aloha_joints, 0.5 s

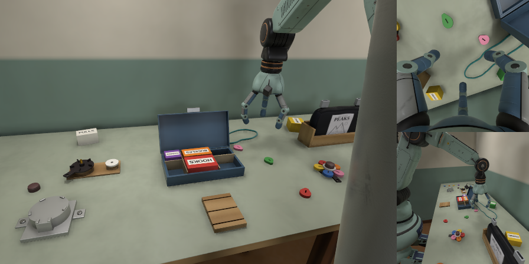R joints 13 18 93 3 58 -39, 480 -114 106, 0 -1 -100, 91 41 0, 92, tips 0 -56 147, 46 26 147, -45 26 147. Torso joints 155. Base. Camera -95 313 386, 84 -31 -44, -33 -94 4
[0.232, 0.320, 1.620, 0.048, 1.008, -0.674, 0.64, 0.000, -0.056, 0.147, 0.046, 0.026, 0.147, -0.045, 0.026, 0.147, 0.155, 0.000, 0.000, 0.000]

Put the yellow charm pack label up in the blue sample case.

[0.335, 0.567, 1.195, 0.066, 1.190, -1.126, 0.65, 0.000, -0.056, 0.147, 0.046, 0.026, 0.147, -0.045, 0.026, 0.147, 0.155, 0.000, 0.000, 0.000]
